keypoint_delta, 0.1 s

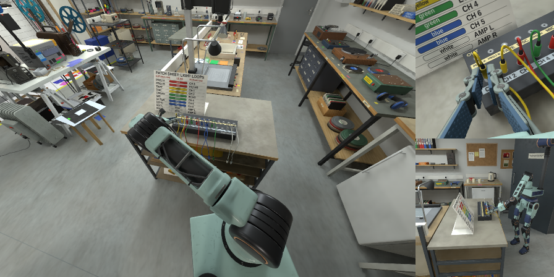R -227 640 720, 39 51 77, 89 1 -46, 10. Base. Camera 1588, 0 76 65, 100 0 0

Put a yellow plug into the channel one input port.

R500497502509502495491502505 B500500500
